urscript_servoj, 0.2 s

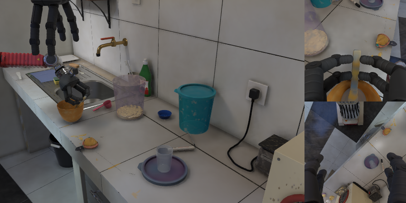R joints 120 -5 -73 58 107 -115 -19, 464 81 505, 0 0 -100, 0 100 0, 126, tips 18 -74 147, 18 74 147, -18 74 147, -18 -74 147. L joints 121 131 -123 114 -81 52 -135, 323 550 121, 64 -28 -71, -40 -92 0, 10, tips 18 15 130, 18 -11 130, -18 -13 130, -18 13 130. Torso joints 459. Camera 771 -553 654, -10 90 -42, 99 12 1
servoj([2.0895, -0.0804, -1.2804, 1.0152, 1.8744, -2.0118, -0.3377]) # right
rq_move(0) # right
set_thumb([0.018, -0.074, 0.147]) # right
set_index([0.018, 0.074, 0.147]) # right
set_middle([-0.018, 0.074, 0.147]) # right
set_ring([-0.018, -0.074, 0.147]) # right
servoj([2.1090, 2.2779, -2.1481, 1.9973, -1.4217, 0.9147, -2.3489]) # left
rq_move(234) # left
set_thumb([0.018, 0.015, 0.130]) # left
set_index([0.018, -0.011, 0.130]) # left
set_middle([-0.018, -0.013, 0.130]) # left
set_ring([-0.018, 0.013, 0.130]) # left
set_torso([0.459])

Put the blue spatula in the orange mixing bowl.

servoj([2.1081, 2.2788, -2.1518, 1.9982, -1.4233, 0.9111, -2.3497]) # left
rq_move(255) # left
set_thumb([0.018, 0.013, 0.129]) # left
set_index([0.018, -0.006, 0.128]) # left
set_middle([-0.018, -0.007, 0.128]) # left
set_ring([-0.018, 0.007, 0.127]) # left
